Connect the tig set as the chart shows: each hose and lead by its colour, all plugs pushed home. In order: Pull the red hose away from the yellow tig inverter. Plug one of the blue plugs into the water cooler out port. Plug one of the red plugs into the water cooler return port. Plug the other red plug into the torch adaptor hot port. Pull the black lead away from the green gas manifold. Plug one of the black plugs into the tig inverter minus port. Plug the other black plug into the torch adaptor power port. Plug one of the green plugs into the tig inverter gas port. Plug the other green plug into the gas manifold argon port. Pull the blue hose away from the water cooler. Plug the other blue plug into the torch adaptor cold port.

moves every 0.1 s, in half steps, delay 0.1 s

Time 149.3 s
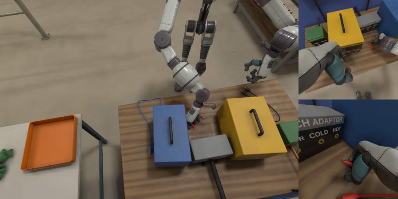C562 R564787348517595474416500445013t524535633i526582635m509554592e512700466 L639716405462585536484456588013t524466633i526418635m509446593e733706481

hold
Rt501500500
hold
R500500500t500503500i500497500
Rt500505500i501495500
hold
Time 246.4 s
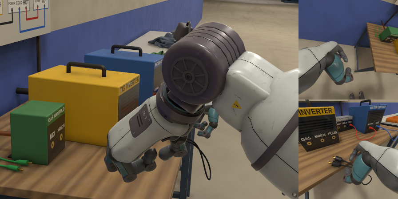C516 R549639619451583475452498588019t524531633i525586635m508554593e700604579 L505579414529574561591459507013t524465633i526418635m509445593e611576346

R518522523508526496500e498508474
R514522520508522496500e498504487
R509522516505518498500e496506488
R504524512503514497500e492508491
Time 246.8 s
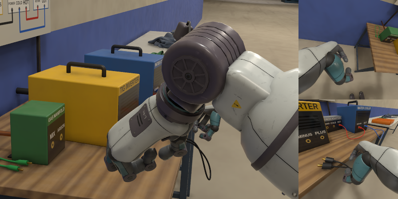C516 R553643625449585488468494595019t524531633i525586635m508554593e700606573 L505578414528574561591459507013t524465633i526418635m509445593e611576346

R496522507503508499500e489506501
R490522503503504499500e492502510
R489524501e494500517
R488522498e495498521
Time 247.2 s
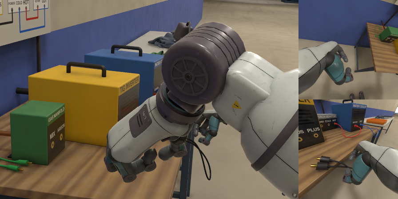C516 R552648627450586493475493597019t524531633i525586635m508554593e698607573 L505579414529574561591459507013t524465633i526418635m509445593e611576346

R490522499e493498521
R488514498e494498519
R494512500e495498513
Re500498506
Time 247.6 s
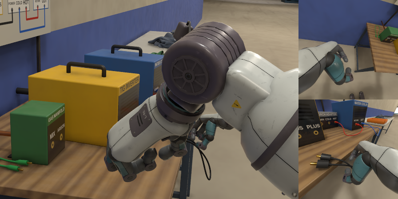C516 R550652626450586494475492597019t524531633i525586635m508554593e697607577 L505579414529574560591459507013t524465633i526418635m509445593e611576346

R500500500
hold
hold
hold
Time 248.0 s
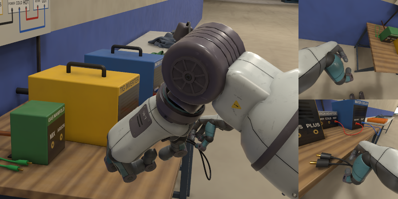C516 R550653626450586494475492597019t524531633i525586635m508554593e697607578 L505579414529574561591459507013t524465633i526418635m509445593e611576346

R497504501t500502500i500499500
R497508501t500505500i501495500
R497510501
R497508501i501495500
Ri500496501
